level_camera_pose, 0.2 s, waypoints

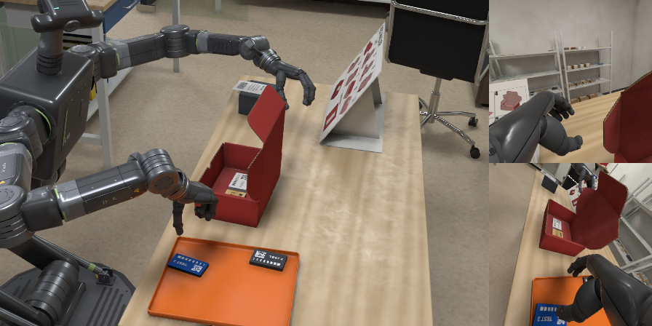R -84 915 1206, 1 100 2, 69 -2 72, 65, tips 15 7 125, 24 87 126, 7 86 125, -9 40 66, -21 39 60. L 176 830 1660, 17 74 -65, -89 39 22, 42, tips 15 -18 125, 21 -75 126, 4 -75 125, -13 -76 121, -27 -78 109. Base. Camera 1017, 2 53 85, 100 -4 0
R479729552501600502569498572065t500500500i500500500m500500500r500500500l500500500 L544707665517574435411539522042t500500500i500500500m500500500r500500500l500500500 B500500500

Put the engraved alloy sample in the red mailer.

R477740541501600502541498591065 L544707665516574435411539523042i500500499r500501500l501501500
